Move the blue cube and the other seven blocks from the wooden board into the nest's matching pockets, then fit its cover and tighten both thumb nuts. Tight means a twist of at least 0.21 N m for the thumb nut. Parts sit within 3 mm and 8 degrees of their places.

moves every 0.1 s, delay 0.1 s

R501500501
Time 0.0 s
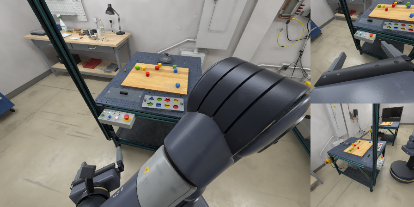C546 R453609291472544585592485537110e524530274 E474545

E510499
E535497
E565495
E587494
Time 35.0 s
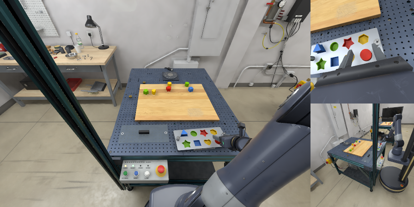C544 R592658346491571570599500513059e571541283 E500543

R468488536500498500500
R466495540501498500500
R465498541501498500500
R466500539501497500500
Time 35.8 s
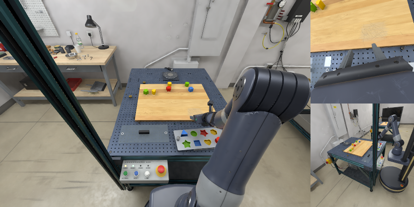C544 R564654379486570570598500520059e555541296 E500543

R466500539500497500500
R465500539500497500500
R466500539501497500500
R466500540501497501500
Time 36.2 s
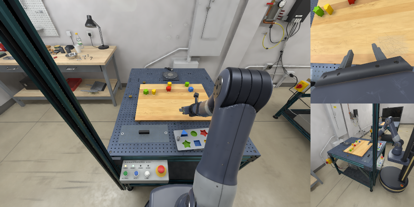C544 R549654397483570569597500524059e549545306 E500543

R466500540501497501500
R465499540501497500500
R466499539501497500500
R467499538501497501500
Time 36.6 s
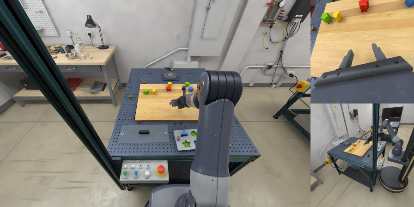C544 R534654415480570569596500529059e542552316 E500543

R467499538501497501500
R467499538501497500500
R466500539501497500500
R466500540
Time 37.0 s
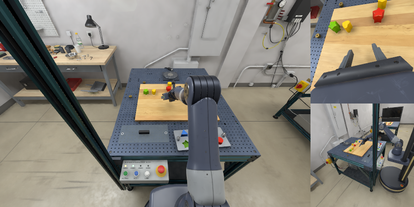C544 R519654433476569568594500533059e536561325 E500543

R467499538500498500500
R469499536
R474499531501499501500
R480499524501499501500
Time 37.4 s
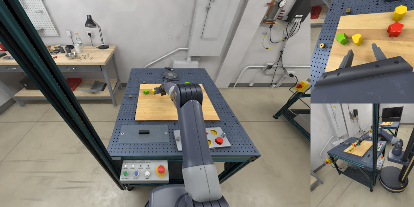C544 R505655449475569568594500535059e529574334 E500543

R485499517
R493499509
hold
hold
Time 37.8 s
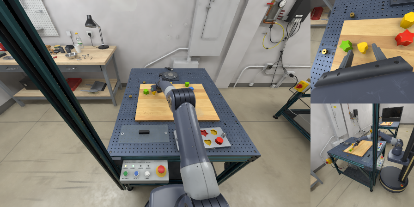C544 R499655456474569568593500536059e526583339 E500543

hold
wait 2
R501498498
hold
hold
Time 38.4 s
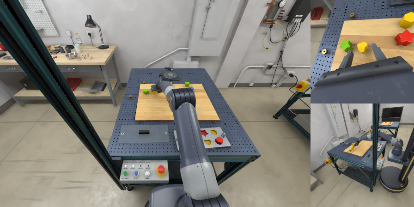C544 R500654456474568568593500536059e526583339 E500543

hold
R499504503500499500500
R497509508
R496514511
R495514511
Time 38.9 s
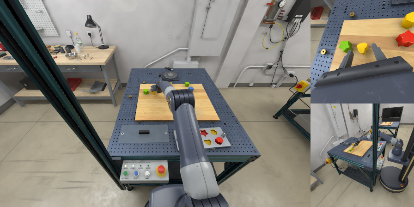C544 R499657458473569568593500537059e526587340 E500543

R496512510501499500500
R497509507
R499504503
R499500500
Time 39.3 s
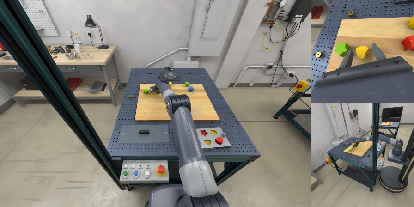C544 R497662463473568568593500538059e525596343 E500543

hold
R501499499500500500460
R501499499500500500460
R501499499500500500460
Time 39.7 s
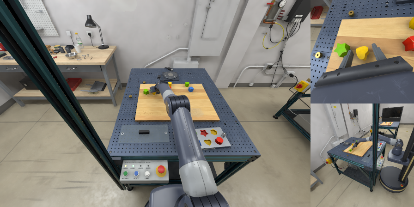C544 R497663463473568568593500538057e524597343 E500543

R500499499500500500460
R500499499500500500461
hold
R501499499
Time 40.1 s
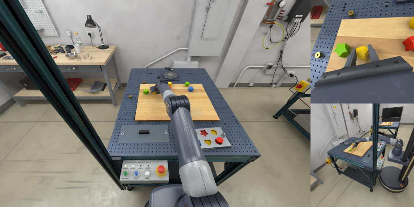C544 R497663463473568568593500538036e524597344 E500543

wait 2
R501489499
R500478498
R497469490500499500500
R492467480500497500500
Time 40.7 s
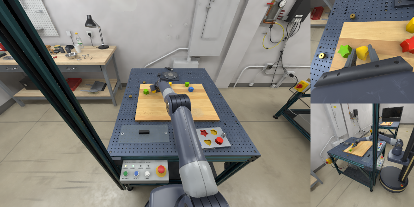C544 R497657462473568568593500538036e524594343 E500543

R486472467500496500500
R482481456500494500500
R480488451500493500500
R479492450499492500500
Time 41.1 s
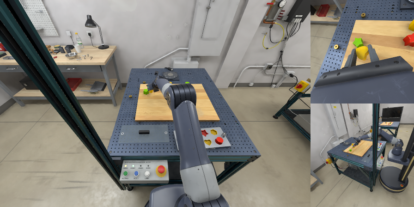C544 R490647447468568566590499544036e523575334 E500543

R478494449499491500500
R479494451500490500500
R479494450500490500500
R479494449500491500500
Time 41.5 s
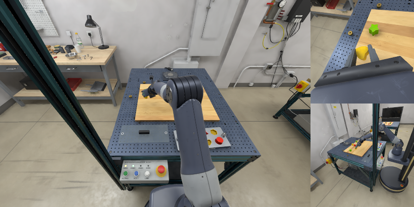C544 R480644425459568561583499556036e521560322 E500543

R479494449500491501500
R479494451499492501500
R481494454499493500500
R483495459500494500500
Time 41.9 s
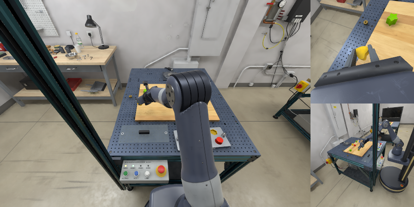C544 R471642404452568555576500565036e520550311 E500543

R487496468500496500500
R491497477
R496498488
R499499496
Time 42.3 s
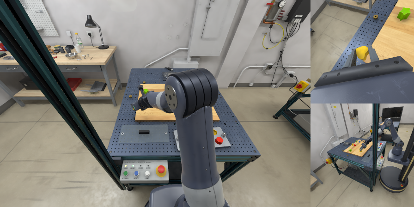C544 R465641391450568553572499569036e519545303 E500543

hold
R501499500500499500500
hold
R501499499
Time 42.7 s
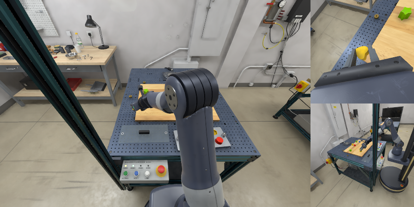C544 R465641391449568553572500570036e519545302 E500543

hold
B499497502
B498492505
B496485509
B494479512
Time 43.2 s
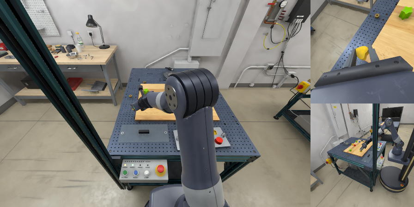C544 R465641391449568553572499570036e518545302 E500543

B493474516
B492469519
B490464522
B488458525
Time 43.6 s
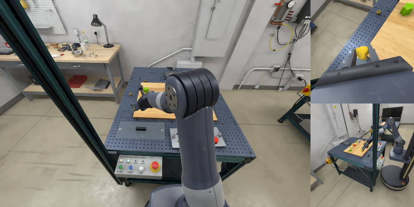C544 R466641391450568553572499570036e518545303 E500543

B488453528
B487448531
B486446533
B485442535
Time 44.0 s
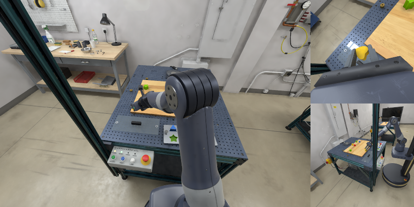C544 R465641391449568553572500570036e517545303 E500543

B484437538
B484435539
B484433541
B483432541
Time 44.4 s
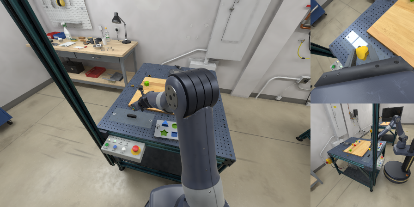C544 R465640391449568553572499570036e516545304 E500543

B483431541
B483429543
B483430543
B482429543
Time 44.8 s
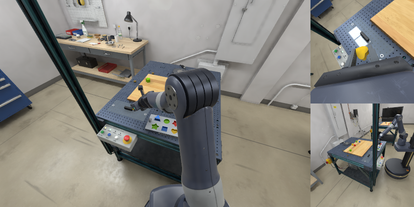C544 R465640391449568553572499570036e516545304 E500543

B483431541
B483432541
B484434540
B484437538
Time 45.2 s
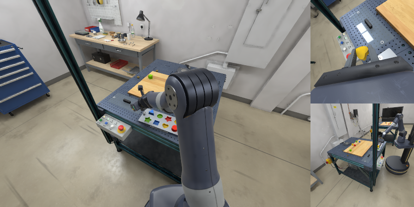C544 R465641391449568553572499570036e516545304 E500543

B485440536
B485442535
B486446533
B487450530
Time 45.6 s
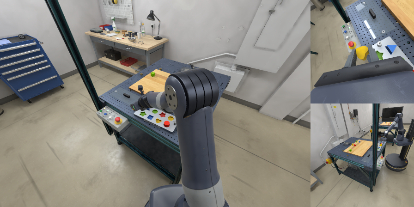C544 R465640391449568553572500570036e516545303 E500543

B489455527
B490460525
B491466521
B492471518
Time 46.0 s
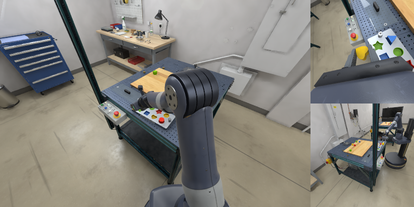C544 R465640391449568553572500570036e517545303 E500543

B493476515
B495481511
B496487508
B498493504
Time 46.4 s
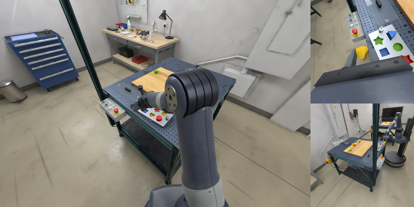C544 R465640391449568553572500570036e518545303 E500543

hold
R500500500
hold
hold
